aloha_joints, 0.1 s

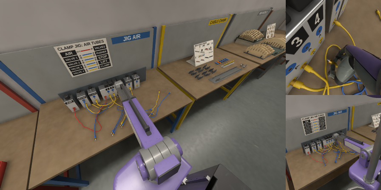R joints 15 80 152 -5 -70 95, 709 -168 30, 31 46 -83, -17 -83 -53, 0, tips 19 36 104, 19 58 104, 7 32 70, -8 29 64, -17 31 56. Torso joints 708. Base. Camera 17 118 838, 51 -45 -73, -66 -75 0
[0.266, 1.404, 0.152, -0.091, -1.229, 1.652, 0.00, 0.019, 0.036, 0.104, 0.019, 0.058, 0.104, 0.007, 0.032, 0.070, -0.008, 0.029, 0.064, -0.017, 0.031, 0.056, 0.708, 0.000, 0.000, 0.000]

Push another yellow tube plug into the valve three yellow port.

[0.266, 1.404, 0.152, -0.091, -1.229, 1.652, 0.01, 0.021, 0.051, 0.093, 0.022, 0.043, 0.094, 0.007, 0.032, 0.070, -0.008, 0.029, 0.063, -0.017, 0.031, 0.056, 0.708, 0.000, 0.000, 0.000]
